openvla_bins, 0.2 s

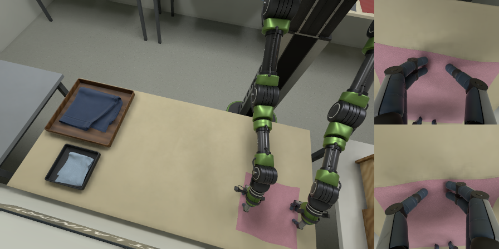R 284 366 947, -3 47 88, 31 -84 45, 34, tips 0 -26 145, 12 25 146, -12 25 147. L 511 430 922, -3 47 88, -23 85 -46, 34, tips 0 26 146, 12 -25 146, -12 -25 146. Base. Camera 1016, 3 -47 -88

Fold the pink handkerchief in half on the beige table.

128 128 127 128 128 128 52 128 132 128 128 125 128 128 124 128 128 128 128 128 128 128 51 128 124 127 128 131 128 128 132 128 128 128 128
